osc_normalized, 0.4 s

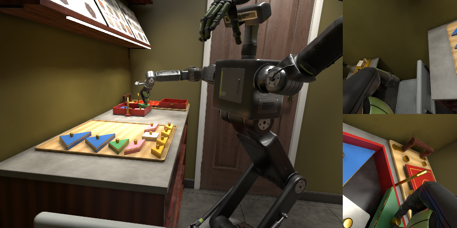R 277 -731 927, -20 -8 -98, 24 -97 3, 1, tips 15 35 124, 16 58 125, 7 45 63, -10 43 56, -22 42 51. L 342 253 1276, 0 0 -100, -100 0 0, 96, tips 15 12 123, 21 -106 124, 4 -106 125, -13 -107 122, -28 -104 102. Base. Camera 705 789 1196, -38 -90 -22, -93 38 4

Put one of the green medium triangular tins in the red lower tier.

[0.003, 0.001, -0.062, 0.000, 0.000, 0.000, 1.00, 0.000, 0.000, 0.000, 0.000, 0.000, 0.000, 0.000, 0.000, 0.000, 0.000, 0.000, 0.000, 0.000, 0.000, 0.000, 0.000, 0.000, 0.000, 0.000, 0.000, 0.000, -1.00, 0.000, 0.000, 0.000, 0.000, 0.000, 0.000, 0.000, 0.000, 0.000, 0.000, 0.000, 0.000, 0.000, 0.000, 0.000, 0.000, 0.000, 0.000]
